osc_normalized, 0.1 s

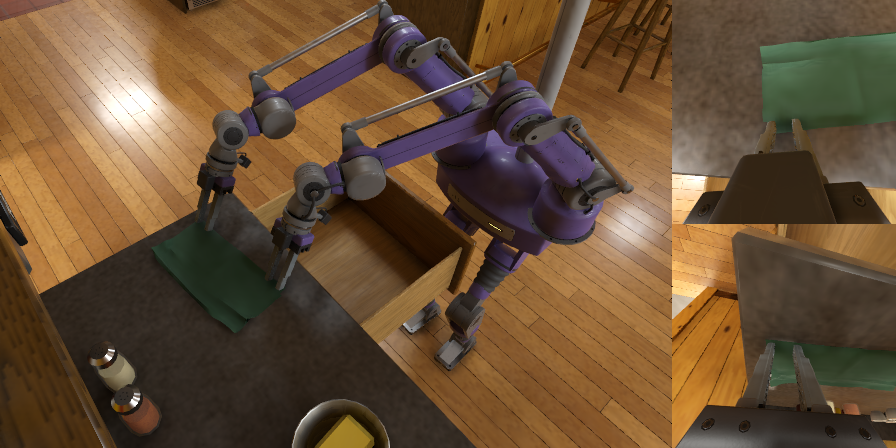R 682 -336 274, 50 6 -86, -13 99 0, 26. L 646 -95 274, 50 6 -86, 13 -99 0, 23. Camera 919 422 1149, -42 -49 -77, -77 64 1

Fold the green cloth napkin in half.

[-0.003, 0.007, -0.006, -0.005, 0.009, -0.001, 0.59, -0.001, -0.009, 0.007, 0.003, -0.011, -0.001, 0.67]
